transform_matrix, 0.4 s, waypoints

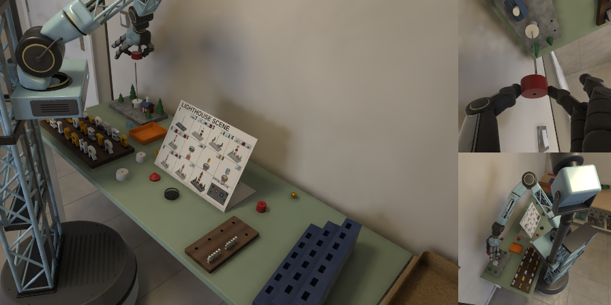R 373 580 323, -8 57 -81, -100 -1 10, 46, tips 0 -37 176, 30 94 176, 0 33 178, -30 108 170. Base. Camera 331 -1312 951, 24 81 -54, 97 -24 8
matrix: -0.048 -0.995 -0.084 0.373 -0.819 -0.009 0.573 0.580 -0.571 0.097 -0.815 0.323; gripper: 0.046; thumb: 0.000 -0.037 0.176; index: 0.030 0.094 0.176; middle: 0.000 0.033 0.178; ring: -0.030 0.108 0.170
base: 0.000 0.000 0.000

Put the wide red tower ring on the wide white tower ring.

matrix: -0.006 -0.993 -0.119 0.367 -0.819 -0.063 0.571 0.592 -0.574 0.101 -0.812 0.176; gripper: 0.031; thumb: 0.000 -0.028 0.174; middle: 0.000 0.022 0.175
